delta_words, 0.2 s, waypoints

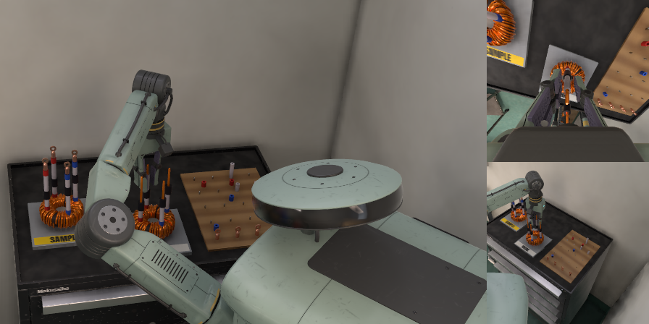R -111 1117 1538, 0 100 0, 82 0 58, 22. Base. Camera 1244, 6 56 83, 99 -10 0

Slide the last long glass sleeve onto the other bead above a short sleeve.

R up 7 B500500500
